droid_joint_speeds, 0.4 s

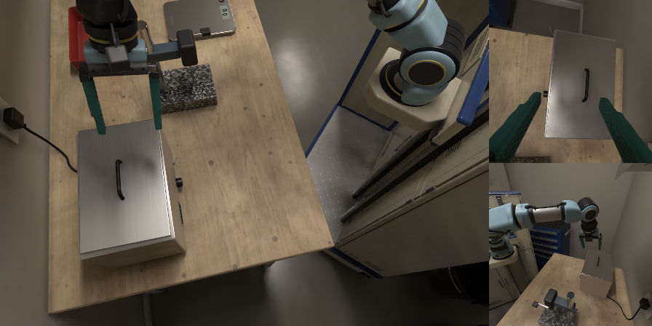R joints 81 53 80 69 143 -75 -62, 676 -525 320, 38 17 -91, 69 -71 16, 80. Torso joints 734. Camera 812 -225 800, -35 -19 -92, -53 85 3

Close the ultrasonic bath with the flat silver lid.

done
